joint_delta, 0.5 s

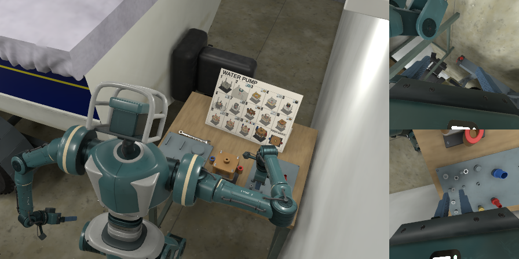R joints 78 99 -89 119 -93 80 -64, 304 -458 901, 0 0 -100, 99 -11 0, 24. L joints 5 57 -119 63 -104 -66 -159, 82 390 557, 61 -46 -64, 18 87 -46, 110. Torso joints 382. Base. Camera -761 -391 2283, 67 15 -72, 27 -96 6

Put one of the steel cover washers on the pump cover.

R479545416411493394368500 L501502500502499500499500
